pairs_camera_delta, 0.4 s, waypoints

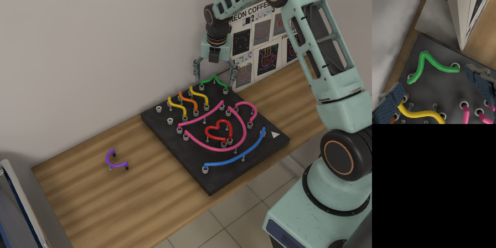R 102 -160 1273, 2 59 81, 97 17 -15, 108. Base. Camera 1695, 0 -67 -75

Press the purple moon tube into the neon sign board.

position x=-2 y=-10 z=-15 rotation rx=+0.0 ry=+0.0 rz=+0.0 | base forward=+0 left=+0 turn_left=+0.0
